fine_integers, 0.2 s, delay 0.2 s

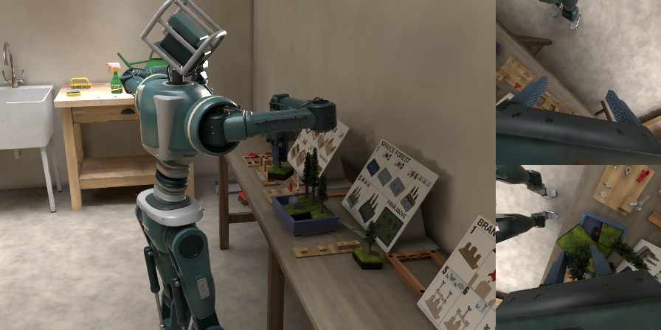R 378 -87 232, 0 0 -100, 95 31 0, 43. L 269 329 314, 0 0 -100, -29 96 0, 110. Base. Camera -702 -1619 877, 49 80 -34, 85 -52 0
37794,-8667,23212,-18418,-25442,-26,4349,26931,32891,31439,-4620,31050,7,11000,0,0,0

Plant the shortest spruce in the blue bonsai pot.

36288,-15981,22335,-14455,-27893,9,3405,26918,32880,31452,-4618,31045,26,11000,4,3,0
